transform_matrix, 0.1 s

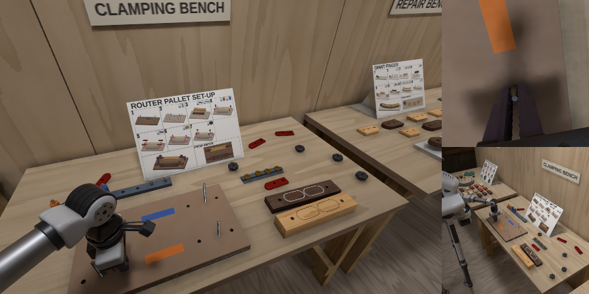R 575 118 43, 1 0 -100, -100 -4 -1, 9. Base. Head -18 36. Camera 253 -28 583, 77 -26 -58, -32 -95 0
matrix: 0.039 -0.999 0.008 0.575 -0.999 -0.039 0.004 0.118 -0.004 -0.008 -1.000 0.043; gripper: 0.009
base: 0.000 0.000 0.000
head: -0.322 0.622

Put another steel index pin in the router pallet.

matrix: 0.039 -0.999 0.008 0.575 -0.999 -0.039 0.004 0.118 -0.004 -0.008 -1.000 0.040; gripper: 0.030
